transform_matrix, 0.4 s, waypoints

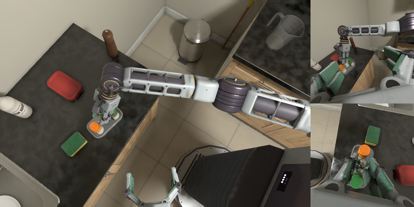R 757 88 137, 8 46 -88, 98 -19 -2, 32. L 469 160 339, 57 -72 -39, -76 -64 7, 112. Camera 489 148 963, 13 -26 -96, -84 -55 3
right matrix: 0.179 0.981 0.078 0.757 0.865 -0.195 0.462 0.088 0.468 -0.015 -0.883 0.137; gripper: 0.032
left matrix: 0.306 -0.762 0.570 0.469 -0.258 -0.643 -0.721 0.160 0.916 0.073 -0.394 0.339; gripper: 0.112

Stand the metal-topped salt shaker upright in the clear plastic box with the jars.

right matrix: 0.175 0.981 0.083 0.757 0.864 -0.193 0.464 0.088 0.472 -0.010 -0.882 0.099; gripper: 0.023
left matrix: 0.305 -0.762 0.571 0.469 -0.259 -0.643 -0.721 0.160 0.916 0.072 -0.394 0.339
